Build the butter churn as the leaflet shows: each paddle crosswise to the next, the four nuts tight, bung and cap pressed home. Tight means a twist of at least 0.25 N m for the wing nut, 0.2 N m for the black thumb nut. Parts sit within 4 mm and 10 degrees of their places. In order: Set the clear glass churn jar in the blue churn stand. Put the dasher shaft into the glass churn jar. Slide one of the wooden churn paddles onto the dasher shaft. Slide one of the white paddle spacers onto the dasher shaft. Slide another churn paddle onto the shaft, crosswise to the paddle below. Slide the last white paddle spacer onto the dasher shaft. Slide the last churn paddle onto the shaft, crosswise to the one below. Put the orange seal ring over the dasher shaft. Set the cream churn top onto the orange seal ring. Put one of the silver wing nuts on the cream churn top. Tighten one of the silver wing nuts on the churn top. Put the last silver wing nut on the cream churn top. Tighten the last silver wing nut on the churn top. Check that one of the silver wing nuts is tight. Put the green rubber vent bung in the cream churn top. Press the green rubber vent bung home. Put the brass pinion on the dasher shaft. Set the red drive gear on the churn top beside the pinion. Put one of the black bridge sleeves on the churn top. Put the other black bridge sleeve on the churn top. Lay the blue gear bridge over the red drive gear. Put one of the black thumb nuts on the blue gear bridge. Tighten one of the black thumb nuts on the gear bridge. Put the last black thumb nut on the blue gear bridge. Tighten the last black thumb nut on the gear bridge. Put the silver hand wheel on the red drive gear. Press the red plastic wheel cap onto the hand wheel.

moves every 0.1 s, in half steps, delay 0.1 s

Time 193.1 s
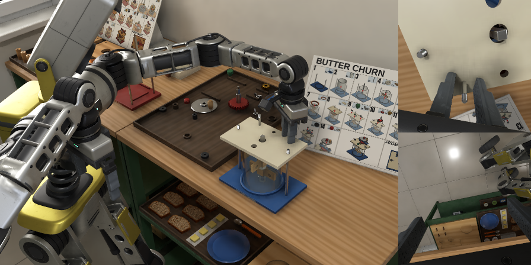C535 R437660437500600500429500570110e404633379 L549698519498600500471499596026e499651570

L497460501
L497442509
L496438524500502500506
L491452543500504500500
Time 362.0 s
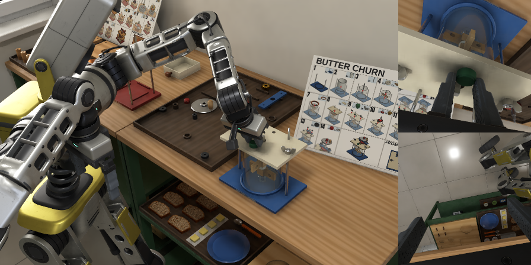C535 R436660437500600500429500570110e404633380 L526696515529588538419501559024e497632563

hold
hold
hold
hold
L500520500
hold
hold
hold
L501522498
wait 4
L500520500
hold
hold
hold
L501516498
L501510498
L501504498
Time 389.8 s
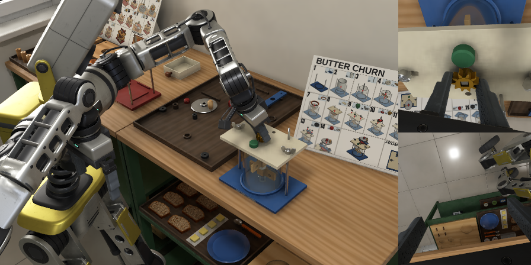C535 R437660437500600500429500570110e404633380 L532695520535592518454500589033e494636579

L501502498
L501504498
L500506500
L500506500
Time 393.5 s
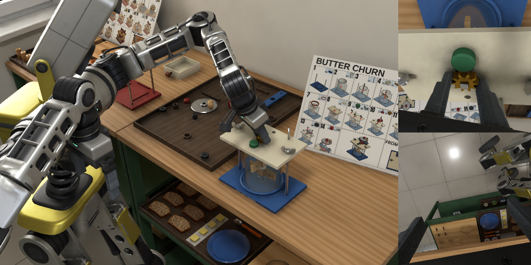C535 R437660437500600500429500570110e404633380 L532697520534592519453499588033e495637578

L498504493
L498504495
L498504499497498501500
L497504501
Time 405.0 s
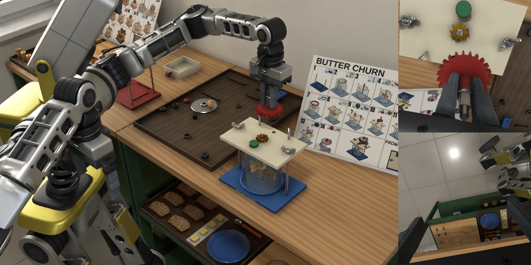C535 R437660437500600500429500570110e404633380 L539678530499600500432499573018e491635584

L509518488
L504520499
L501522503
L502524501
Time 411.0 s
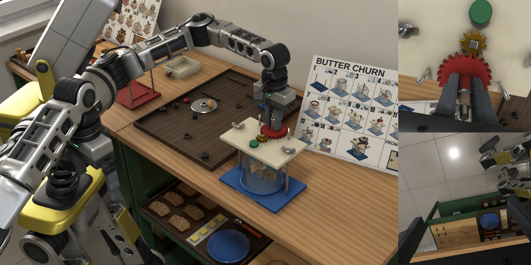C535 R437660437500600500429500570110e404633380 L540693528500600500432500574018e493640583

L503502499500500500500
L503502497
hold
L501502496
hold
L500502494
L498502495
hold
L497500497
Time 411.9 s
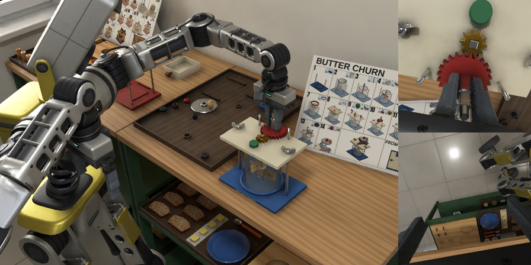C535 R437660437500600500429500570110e404633380 L540693528500600500432500573018e493640583

L495500496
L494500498
hold
L496500501
L495502502
hold
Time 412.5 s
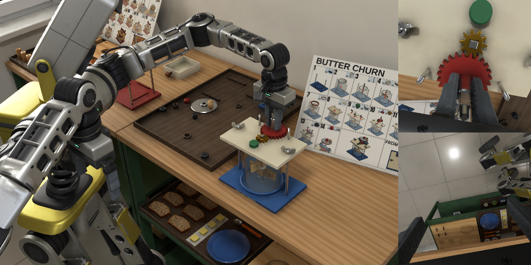C535 R437660437500600500429500570110e404633380 L540693528500600500432500574018e493640584

L499502502
hold
L502502501
L504502501
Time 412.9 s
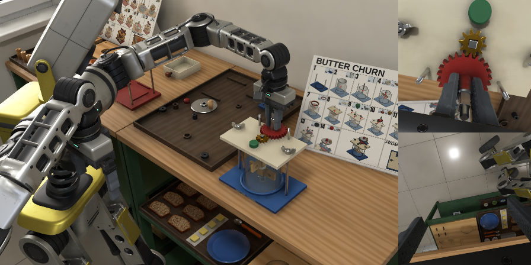C535 R437660437500600500429500570110e404633380 L540693528500600500432500574018e493640583

hold
L504502499
L505502498
L506502496
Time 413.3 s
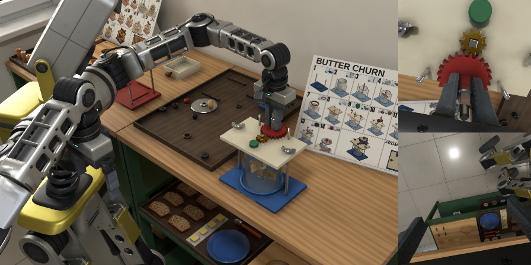C535 R437660437500600500429500570110e404633380 L540693528500600500432500574018e493640583

L504502495
L503502492
hold
L501500492
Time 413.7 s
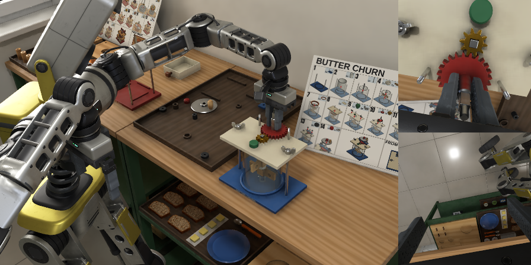C535 R437660437500600500429500570110e404633380 L540693528500600501432499573018e494640582

hold
L498500493
L498500495
L499500497
L498500499
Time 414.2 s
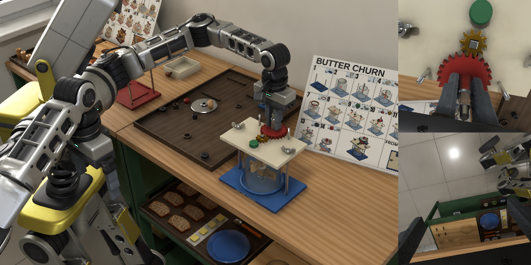C535 R437660437500600500429500570110e404633380 L540693528500600500432500573018e493640583

L498500499498498499500
L497500501
L499500502
hold
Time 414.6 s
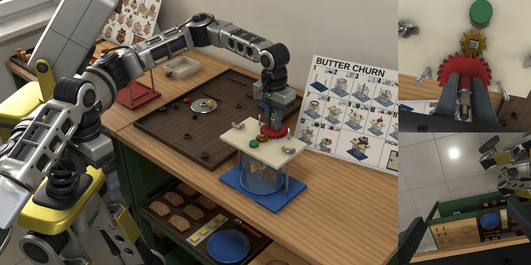C535 R437660437500600500429500570110e404633380 L540693528501600500432500573018e493640584

L498502499
L497502501
L497502503
hold
L496500505
L495502507
L497502509501500503500
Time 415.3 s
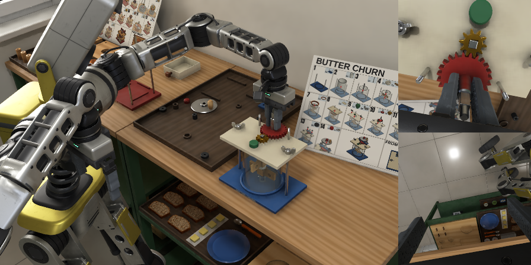C535 R437660437500600500429500570110e404633380 L540693528501600499432501573018e493640584

hold
L499502508
L500502506
L501502504
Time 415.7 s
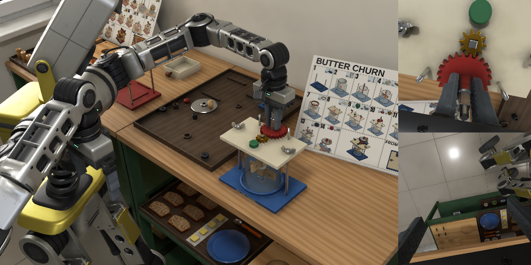C535 R437660437500600500429500570110e404633380 L540693528500600499432501573018e493641584

L502504501502498501500
L502502501
L503502499
hold
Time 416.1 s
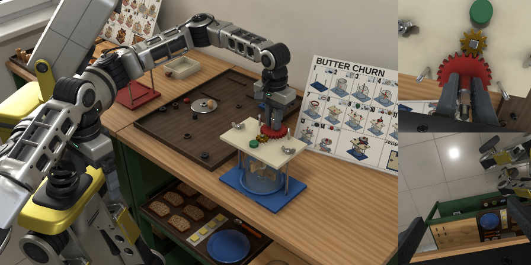C535 R437660437500600500429500570110e404633380 L540693528500600500431500572018e493640583

hold
L501502498
L503502499
L505502498
L503502497
hold
L504502495
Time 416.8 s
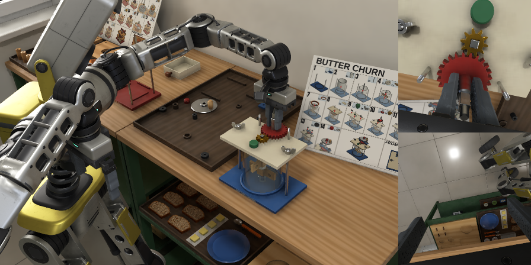C535 R437660437500600500429500570110e404633380 L540693528500600500431500572018e493640583

L504502495500502500500
L504500495500504500500
L504500495498500499500
L505502493498494499500
hold
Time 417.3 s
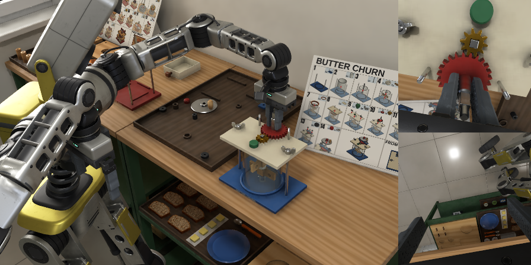C535 R437660437500600500429500570110e404633380 L540693528499600500431499572018e494640582

L502502494
L502500494498502499500
L501500496
L501500498
L501498496499504497500
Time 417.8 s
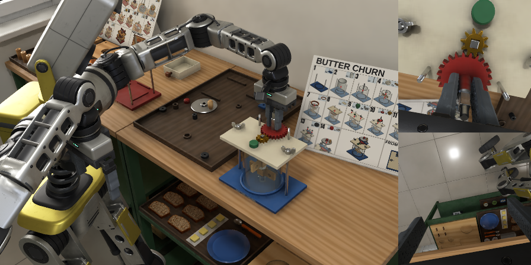C535 R437660437500600500429500570110e404633380 L540693528500600500430499572018e494641583

L502496494501506498500
L502494494
L501494496498498499500
L501496496498494499500
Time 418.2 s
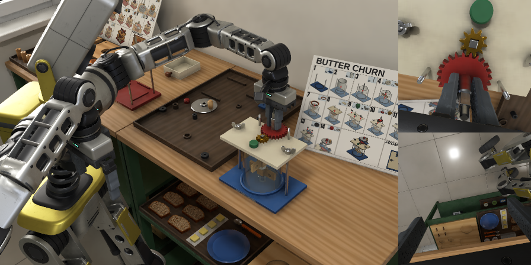C535 R437660437500600500429500570110e404633380 L540693528500600501432499573018e494640582

L501498496498494499500
L501500496
L501502496
L503502497498502499500
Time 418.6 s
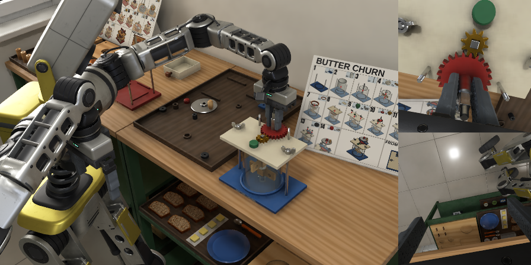C535 R437660437500600500429500570110e404633380 L540693528500600501429499571018e494641583

L503502497498506499500
L503502497500508500500
L503502497500504500500
L504502495500498500500
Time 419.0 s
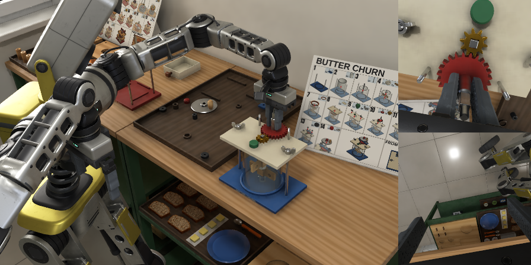C535 R437660437500600500429500570110e404633380 L540693528500600501432499573018e494641583

L506502496500494500500
L506502494
L505502493499502497500
L504502495499506497500
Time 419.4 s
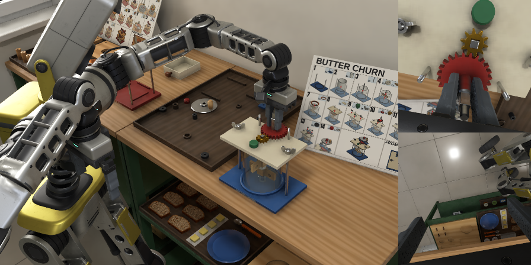C535 R436660437500600500429500570110e404633380 L540693528499600501430498571018e494641582

L501502496
L501500498
L498500499
L498500499498500499500
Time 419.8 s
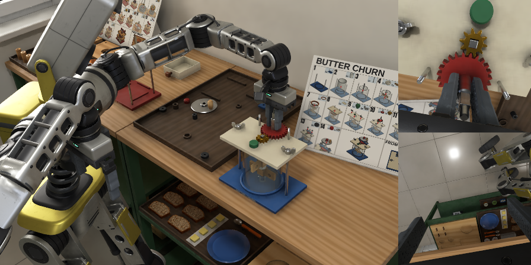C535 R437660437500600500429500570110e404633380 L540693528500600501432499573018e493641583

L497500501
hold
L499502502500498500500
L499502502500500500500
L498502499
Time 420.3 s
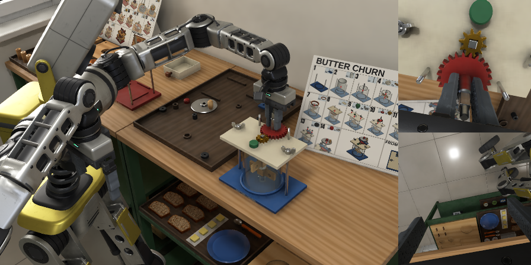C535 R437660437500600500429500570110e404633380 L540693528500600500432500573018e493641583

L498502499500496500500
L498502499500492500500
hold
L496502501500502500500
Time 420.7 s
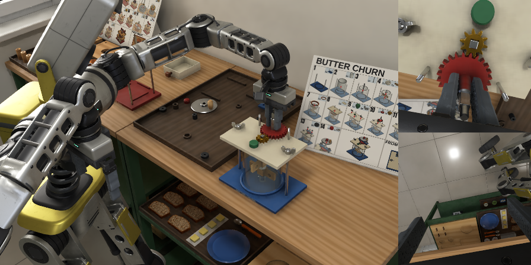C535 R437660437500600500429500570110e404633380 L540693528500600500429500571018e493641583

L496502501500506500500
L496502501500506500500
L495502502500500500500
L496502505501494503500
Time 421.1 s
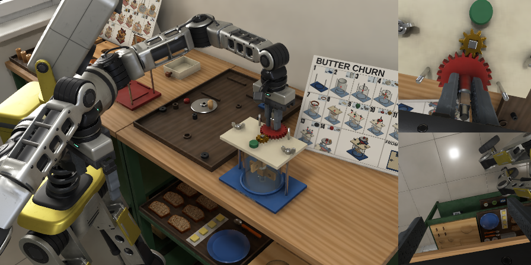C535 R437660437500600500429500570110e404633380 L540693528501600500431501572018e493641584

L497502503501494503500
L496502505502500501500
L498502506502506501500
L500502506501506503500
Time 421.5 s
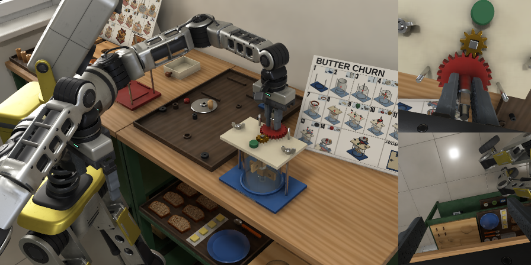C535 R437660437500600500429500570110e404633380 L540693528501600500431501572018e493641584

hold
L501502504502496501500
L501502504502492501500
L501502503500496500500
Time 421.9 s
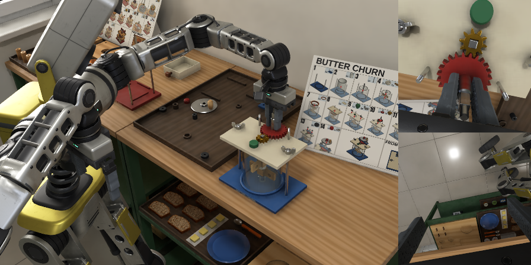C535 R437660437500600500429500570110e404633380 L540693528500600500430500571018e493641583

L501502503500504500500
L500502500500508500500
L500502500500504500500
L499502497500496500500
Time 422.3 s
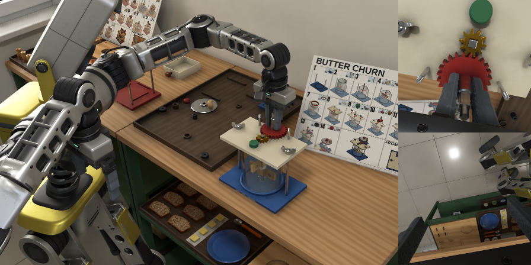C535 R437660437500600500429500570110e404633380 L540693528500600500432500573018e493641583

L499500497500492500500
L496500499500496500500
L496502499500504500500
L497502497500508500500
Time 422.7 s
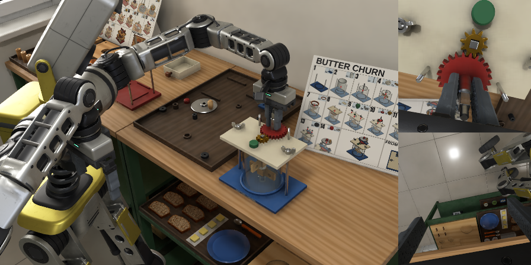C535 R437660437500600500429500570110e404633380 L540693528500600500430500571018e493641584

L494500498
L494500500500500500500
L493502502499494502500
hold
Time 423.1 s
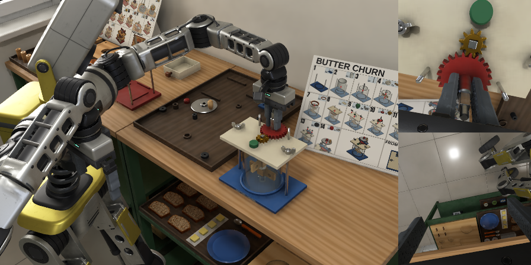C535 R437660437500600500429500570110e404633380 L540693528501600500430501571018e493641584

L493500502501500503500
L496500501502504501500
L497502501500502500500
L500502500499502497500
